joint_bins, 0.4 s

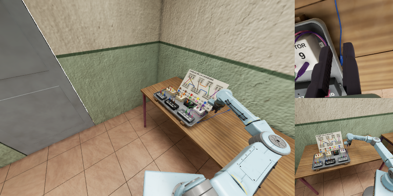R joints 65 87 96 80 117 -112 107, 610 -339 133, 13 -17 -98, -83 -55 -1, 16. Torso joints 587. Base. Camera 25 190 744, 76 5 -65, 6 -100 0

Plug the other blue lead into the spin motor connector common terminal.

100 142 132 44 141 118 93 57 131 128 128 128
